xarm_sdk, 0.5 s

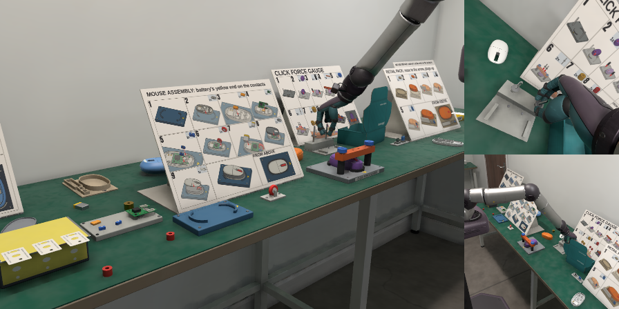R 704 -184 858, 0 0 -100, 100 0 0, 11, tips 15 33 124, 24 59 126, 7 60 125, -10 40 64, -21 39 58. Base. Camera -227 1056 1187, 73 -63 -27, -65 -76 1
arm.set_servo_cartesian([703.9, -183.9, 858.0, 179.8, 0.1, 90.2])
arm.set_gripper_position(97)
arm.move_thumb(15.4, 33.5, 124.0)
arm.move_index(24.3, 59.2, 125.6)
arm.move_middle(6.6, 59.6, 125.4)
arm.move_ring(-10.0, 40.4, 64.0)
arm.move_little(-21.0, 38.9, 57.7)
base.move(0.0, 0.0, 0.0)

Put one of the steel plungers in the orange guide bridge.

arm.set_servo_cartesian([704.0, -184.2, 883.6, 179.8, 0.1, 90.2])
arm.set_gripper_position(0)
arm.move_thumb(16.1, 40.5, 122.0)
arm.move_index(23.5, 55.0, 124.4)
arm.move_middle(6.3, 54.6, 123.5)
arm.move_ring(-9.9, 40.4, 59.4)
arm.move_little(-20.0, 38.9, 54.7)
base.move(0.0, 0.2, 0.0)
